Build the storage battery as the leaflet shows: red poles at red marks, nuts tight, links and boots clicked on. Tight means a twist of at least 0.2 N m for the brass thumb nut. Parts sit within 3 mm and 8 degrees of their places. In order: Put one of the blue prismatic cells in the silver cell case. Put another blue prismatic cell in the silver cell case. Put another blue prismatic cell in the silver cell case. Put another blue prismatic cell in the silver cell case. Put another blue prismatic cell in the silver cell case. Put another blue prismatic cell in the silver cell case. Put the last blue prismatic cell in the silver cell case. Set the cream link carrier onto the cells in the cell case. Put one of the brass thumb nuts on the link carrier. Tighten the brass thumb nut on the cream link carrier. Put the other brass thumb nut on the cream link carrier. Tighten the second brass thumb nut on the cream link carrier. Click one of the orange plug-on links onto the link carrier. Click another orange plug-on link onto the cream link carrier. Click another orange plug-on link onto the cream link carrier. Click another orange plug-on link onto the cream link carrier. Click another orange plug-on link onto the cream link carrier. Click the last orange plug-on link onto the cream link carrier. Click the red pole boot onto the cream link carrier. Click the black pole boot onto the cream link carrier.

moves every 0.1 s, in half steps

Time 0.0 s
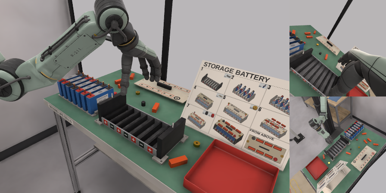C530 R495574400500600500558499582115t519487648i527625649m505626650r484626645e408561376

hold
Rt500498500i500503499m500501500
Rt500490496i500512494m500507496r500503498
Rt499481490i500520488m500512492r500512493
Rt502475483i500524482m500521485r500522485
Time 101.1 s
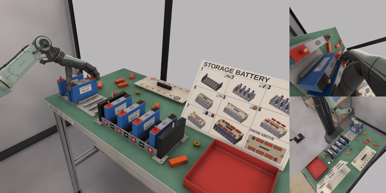C530 R422615481537589472561499579115t520475641i528638641m506636645r484632642e344592401

R498488499
R498478499
R500466500
R500456500
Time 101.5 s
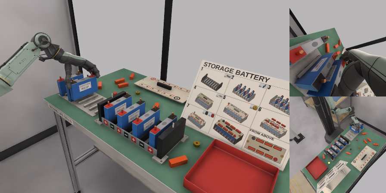C530 R422610481537589472561499579115t520475641i528638641m506636645r484632642e345592402

R500442500
R499434502
R499432502
R500436500t496525506m501478503
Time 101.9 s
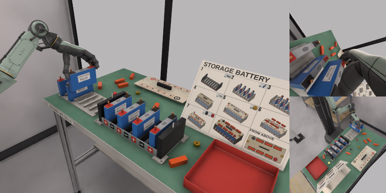C530 R422597482537589473561499579115t520475641i528638641m506636645r484632642e348590407

R498440499
R498446499
R498456499
R498466499
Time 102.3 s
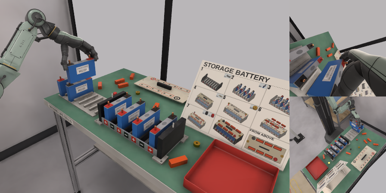C530 R422587481537589473561499579115t520476641i528638641m506636645r484632642e351588412

R498482499
hold
hold
R510486492
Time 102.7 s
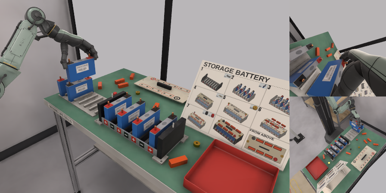C530 R422586481537589472561499579115t520476641i528638641m506636645r484632642e351588413

R525476479
R550478459
R569486441503500499500
R579490433
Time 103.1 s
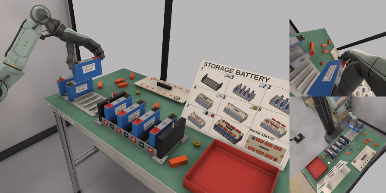C530 R433583473537589473561498579115t520476641i528638641m506636645r484632642e356587411

R580490431t496523506i497483505m501477503
R579492433501500498500
R579494433503498497500
R580496431
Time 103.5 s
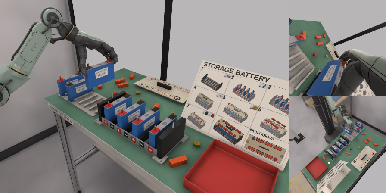C530 R453582456538589475560496580115t520475641i528638641m506636645r484632642e363587405

R581494429
R580494431501500498500
R579496433502500496500
R579496433502500496500
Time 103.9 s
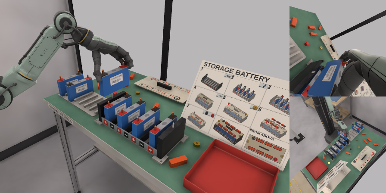C530 R472583440539589476560495580115t520475641i528638641m506636645r484632642e372585399

R579494433
R577494432503500497500
R577496432
R578496430
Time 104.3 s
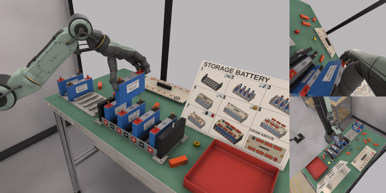C530 R488583427540589478560493580115t520475641i528638641m506636645r484632642e382581393

R579494433502500496500
R579494433
R576500436
R564528448503500499500
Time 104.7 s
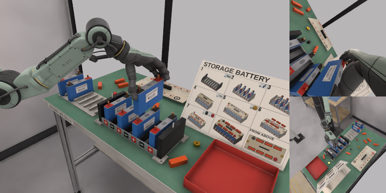C530 R506583411541589478560492580115t520475641i528638641m506636645r484632642e393574387

R545560464
R520584481
R502588496500500496500
R493570506
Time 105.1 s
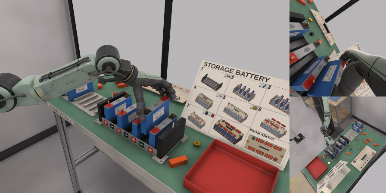C530 R512603405541589479560491580115t520475641i528638641m506636645r484632642e392576384

R493544506
R496518505
R497502503
hold
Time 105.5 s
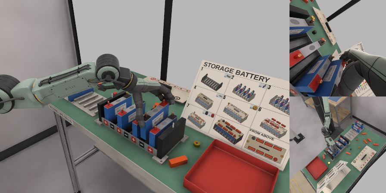C530 R512607406542588479559491580115t520475641i528638641m506636645r484632642e390577384

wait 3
R497494501
hold
hold
R496506500
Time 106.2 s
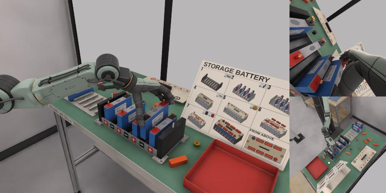C530 R512608406542588479559491580115t520475641i528638641m506636645r484632642e389577384

R496516498499500497500
R494514495
R493504492
R495506496
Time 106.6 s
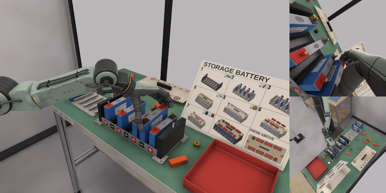C530 R511611405543588479559490580115t520475641i527638641m506636645r484632642e387578384

R497514501497500503500
R500518504493500506500
R503518508493500506500
R501518507493500506500
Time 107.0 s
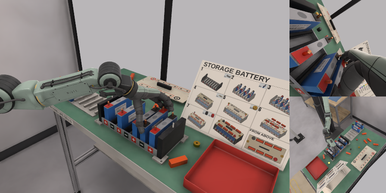C530 R512616406540588475560496580115t520475641i527638641m506636645r484632642e389577385

R500512504
R499502502
hold
hold
R500498500499500502500t498520506i498488504m501483503r500499500
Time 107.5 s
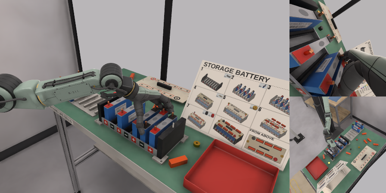C530 R512618406539588474560497580115t520475641i527638641m506636645r484633642e390577385

R499494502t498506502i499496501m501494501
R497476501t500500499i500501500m500501500r500501500
R497460501t499499499m500500499
R498452499i500500499m500500499r500502499
